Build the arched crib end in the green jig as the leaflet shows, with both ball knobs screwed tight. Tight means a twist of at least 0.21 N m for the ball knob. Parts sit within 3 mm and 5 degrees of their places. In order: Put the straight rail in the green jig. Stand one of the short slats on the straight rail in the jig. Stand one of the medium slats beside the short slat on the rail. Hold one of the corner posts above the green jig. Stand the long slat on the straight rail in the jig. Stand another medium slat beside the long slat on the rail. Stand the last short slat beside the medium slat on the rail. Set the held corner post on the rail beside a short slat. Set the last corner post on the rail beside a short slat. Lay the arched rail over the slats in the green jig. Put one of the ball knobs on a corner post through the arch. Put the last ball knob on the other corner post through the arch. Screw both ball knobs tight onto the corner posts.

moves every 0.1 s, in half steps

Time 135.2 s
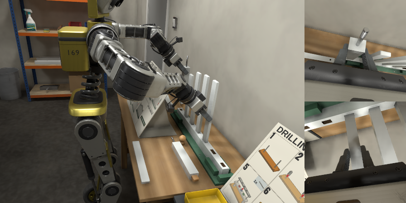C525 R565607443569570517476500597029e493547374 L548582517569571516523500403035e504543580

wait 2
R500502500
R500504500
R500508500
R500510500
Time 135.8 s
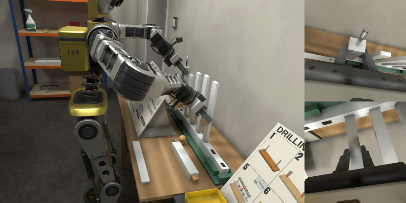C525 R565608443569570517476500597029e493547374 L548582517569571516523500403035e504543580

R500512500
R500512500
R500510500
R500506500
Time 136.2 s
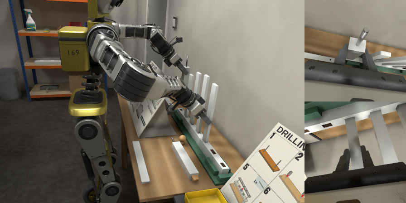C525 R565610443569570517476500597029e494548374 L548582517569571516523500403035e504543580

hold
hold
R500504498500500500519
hold
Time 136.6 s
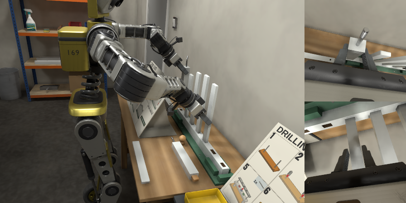C525 R565611443569570517476500597047e494548374 L548582517569571516523500403035e504543580

R500502500
hold
hold
hold
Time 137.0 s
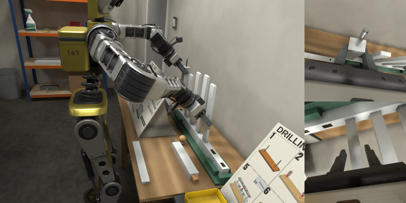C525 R565611443569570517476500597048e494548374 L548582517569571516523500403035e504543580

R492498497
R481496496
R468494490503502504500
R462494485505506507500
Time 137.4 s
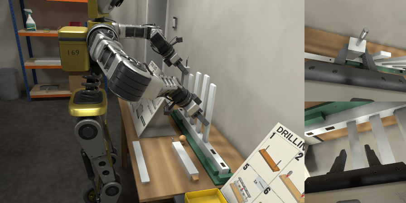C525 R560610441568571517477498597048e491547373 L548582517569571516523500403035e504543580

R461494479508510511500
R464496474510514517500
R468500470513518522500
R470502470513520524500
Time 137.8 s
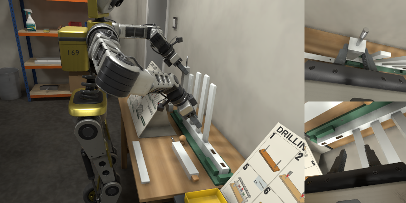C525 R553609436560578516490488599048e484543370 L548582517569571516523500403035e504543580

R472502471516520526500
R472502473516520526500
R469504478515522524500
R463508483515522524500
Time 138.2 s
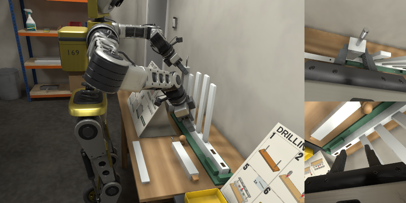C525 R546610430547586517508476597048e478540368 L548582517569571516523500403035e504543580

R460510485516522526500
R460510487516520526500
R460512489516520526500
R462512489516522526500
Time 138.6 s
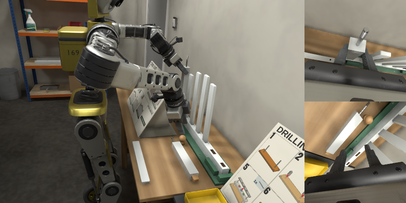C525 R537612428533592521528469591048e473538367 L548582517569571516523500403035e504543580

R460512491516522526500
R457512492516520526500
R457512494515520524500
R461512493515522524503
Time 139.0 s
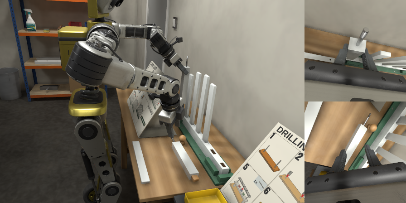C525 R529615426520594528548466581048e469535366 L548582517569571516523500403035e504543580

R461510493516522526500
R460510491516520526496
R459508491516520526500
R460508489516522526500
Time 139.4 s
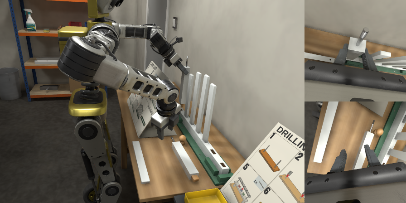C525 R520617424507593537567468568047e465533366 L548582517569571516523500403035e504543580

R462506491515522524500e476498499
R462506491515520524500
R463506493518520526500
R461508493516520526500
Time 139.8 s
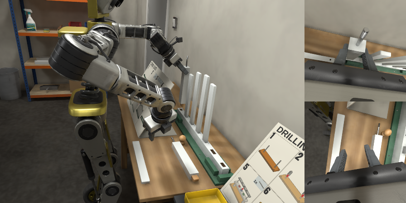C525 R513618423498589546580474554047e460533366 L548582517569571516523500403035e504543580

R463512495515520524500
R463514495515520524500
R467522494513518522500
R471530496513516521500
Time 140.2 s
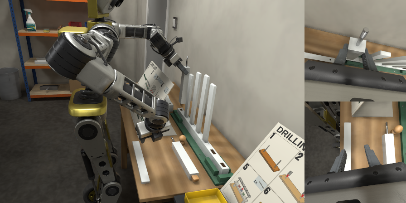C525 R505622422489581558591485538047e459532366 L548582517569571516523500403035e504543580

R475538497513516519500
R477542497511516519500
R478542499511514519500
R480540499510514517500
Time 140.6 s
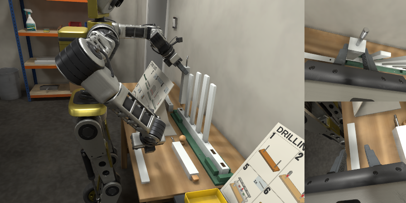C525 R500631421486574566596495526047e464535366 L548582517569571516523500403035e504543580

R484532498508512513500
R488522500505508507500
R494510501
R498502498500500502500
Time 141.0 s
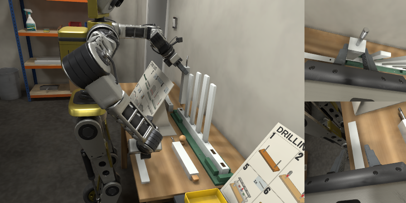C525 R498635421485571569598499521047e467537366 L548582517569571516523500403035e504543580

hold
hold
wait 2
R500500502
hold
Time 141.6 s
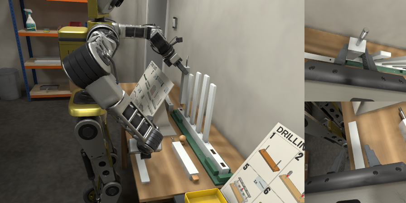C525 R498634421485571569598500522047e467537366 L548582517569571516523500403035e504543580

R500500502
hold
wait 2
R500510500500500500503
R502522498500500500497
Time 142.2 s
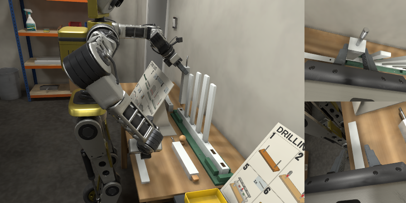C525 R498635421485571569598500522049e468537366 L548582517569571516523500403035e504543580

R501534496
R501540494
R501538496
R500532498
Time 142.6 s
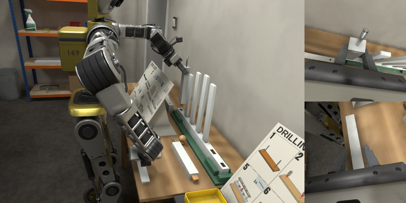C525 R498643420485571569598500522044e474541367 L548582517569571516523500403035e504543580

R498522498
R500514498
R500508500
hold
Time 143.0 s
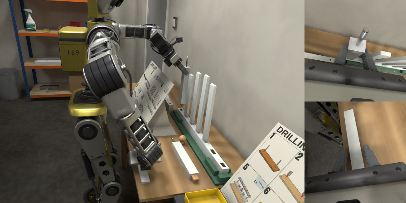C525 R498646420485571569598500522044e477543368 L548582517569571516523500403035e504543580

R500500500
hold
R500500500500500498460
R500500500500500498460
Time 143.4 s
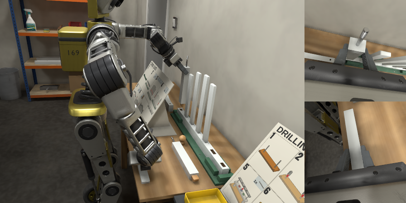C525 R498646420485571569598499522029e477543368 L548582517569571516523500403035e504543580

R500500500500500500471
hold
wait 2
R500490500
R500480500
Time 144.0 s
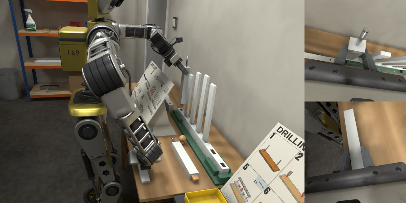C525 R498645420485571569598500522029e477543368 L549582517569571516523500403035e504543580

R500466500498498498500
R504456499497496496500
R508452497495492491500
R514452496492488485500
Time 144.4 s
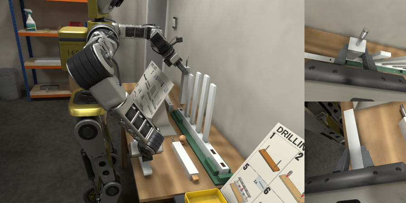C525 R499637420485573567597497525029e469538366 L548582517569571516523500403035e504543580

R517454494489484481500
R521456489487482478500
R521456489485480476500
R523458493485480476500
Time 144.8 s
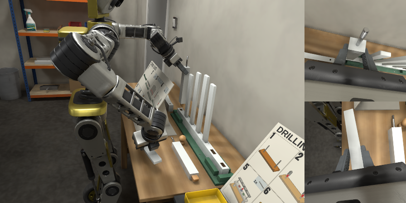C525 R504626418491583556590483540029e461532366 L548582517569571516523500403035e504543580

R526462495485478476500
R530464496485478476500
R534470498485480476500
R538474497484480474500e492502501
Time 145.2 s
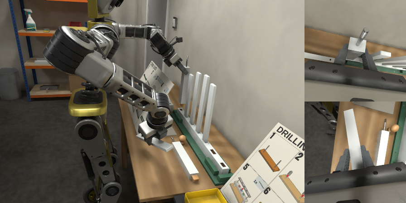C525 R510619417498589545578474556029e458529367 L548582517569571516523500403035e504543580

R540476499484480474500
R538478499485480476500
R538478499485480476500
R540476499485478476500
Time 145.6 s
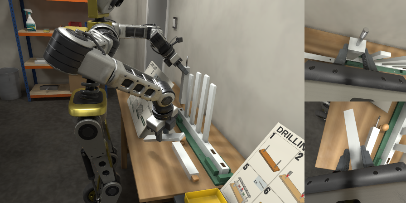C525 R519614416509593534563468571029e458529367 L548582517569571516523500403035e504543580

R540474499484478474500
R540474499484480474500
R540474501485480476500
R540474501485480476500
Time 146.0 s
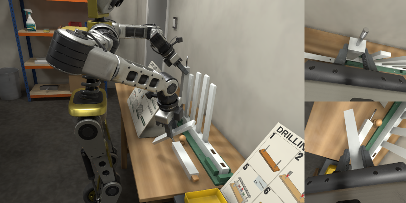C525 R527609416522594526545467583029e459530367 L548582517569571516523500403035e504543580

R540472501485480476500
R538472501484478474500
R538472501484478474500
R538472501485480476500
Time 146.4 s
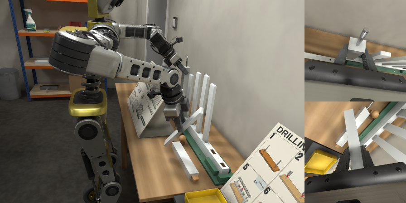C525 R536603416536591519525471592029e460530367 L548582517569571516523500403035e504543580

R541474503485480476500
R543478506484478474500
R545482508484478474500
R547486508485480476500
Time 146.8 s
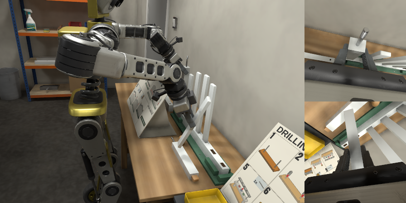C525 R545599418550585516505479598029e463531366 L548582517569571516523500403035e504543580

R550488510485480476500
R550488512485480476500
R550488512484480474500
R548490512485480476500
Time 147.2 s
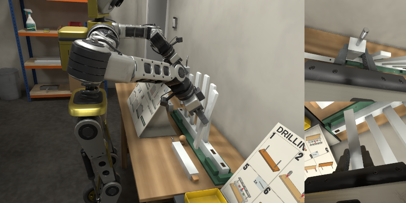C525 R556596420562577515487491599029e468534367 L548582517569571516523500403035e504543580

R546496512487482479500
R544500514490486483500
R542508515492490487500
R540514515
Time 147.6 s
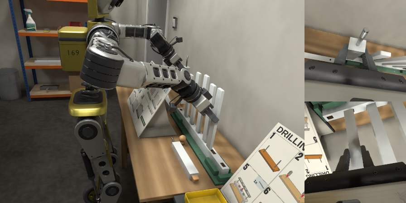C525 R565597423569571516477500597029e475538367 L548582517569571516523500403035e504543580

R532516512
R521512509500500498500
hold
hold
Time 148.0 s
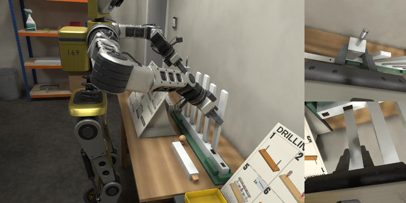C525 R569599425569570516477500597029e481541369 L548582517569571516523500403035e504543580

hold
R500500500
hold
R500502500
R502504500
R502508498500500502500
